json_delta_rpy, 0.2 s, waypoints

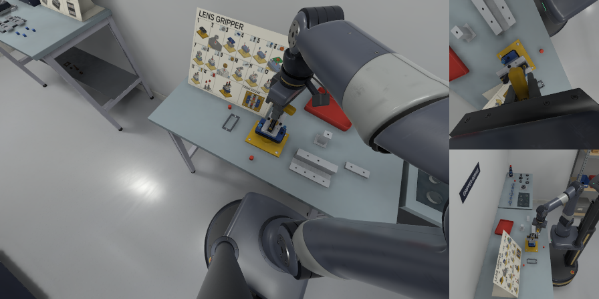R 343 205 216, 1 0 -100, -96 27 -1, 17. Base. Head 30 64. Camera -6 185 611, 38 22 -90, 50 -87 0

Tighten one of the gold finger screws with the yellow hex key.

{"arm": {"position": {"x": 1.0, "y": 0.0, "z": 4.6}, "rotation": {"roll": 0.2, "pitch": 0.7, "yaw": 9.0}, "grip": 0.00}, "base": {"forward": -0.1, "left": 0.2, "turn_left": 0.0}, "head": {"pan": -0.1, "tilt": -0.1}}
